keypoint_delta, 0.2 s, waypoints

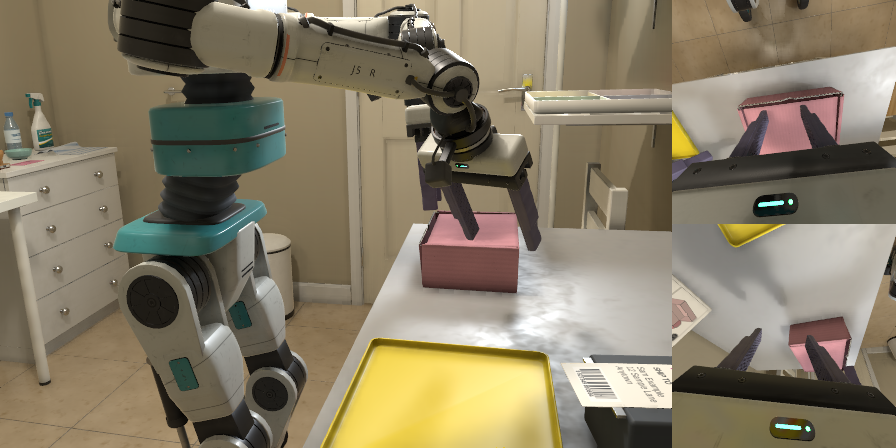R 221 233 792, 39 82 42, -74 1 67, 82. L 162 232 1021, 9 100 -3, 26 0 97, 60. Base. Camera 361, -1 26 97, 100 4 0

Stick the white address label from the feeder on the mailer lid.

R436492487547444429549548383 L542490519496499502496501502 B500500500
